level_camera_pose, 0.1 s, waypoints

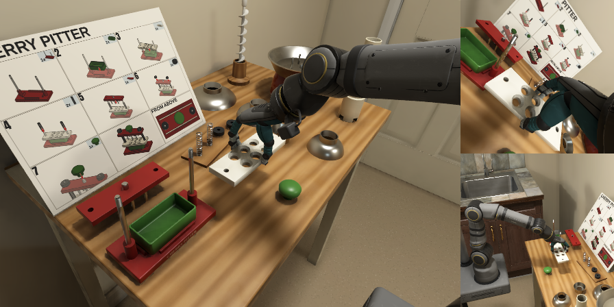R 57 354 456, 0 100 0, -77 0 63, 52, tips 13 8 105, 20 72 105, 6 73 105. Base. Camera 456, 3 62 78, 100 -5 0
R514589364500600500423500563052t500500500i500500500m500500500 B500500500

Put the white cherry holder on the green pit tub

R509578353500600500420500560038t501523497i499487499m500488498
